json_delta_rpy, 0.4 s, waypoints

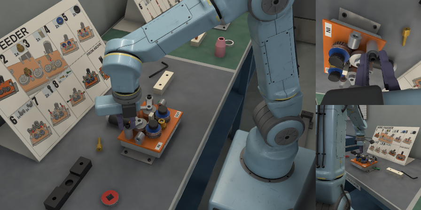R 400 237 87, 0 0 -100, 83 55 0, 18. Camera 63 773 698, 33 -68 -66, -91 -41 -3

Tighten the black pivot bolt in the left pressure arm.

{"arm": {"position": {"x": 4.0, "y": -2.6, "z": 0.2}, "rotation": {"roll": 0.4, "pitch": 0.1, "yaw": 39.5}}}
